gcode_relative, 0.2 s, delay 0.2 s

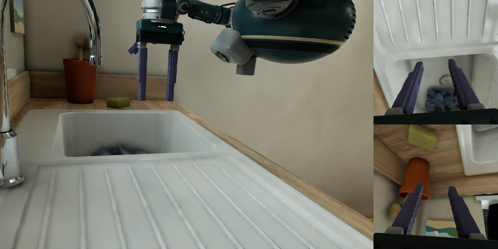R 534 -89 382, 65 24 -72, -34 94 0, 45. L 186 321 306, 0 0 -100, 70 71 0, 45. Camera -131 847 395, 41 -88 -23, -90 -44 7

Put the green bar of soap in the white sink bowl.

T1 G91 G1 X0.1 Y0.2 Z-22.0
T2 G91 G1 X-0.3 Y0.4 Z-22.4
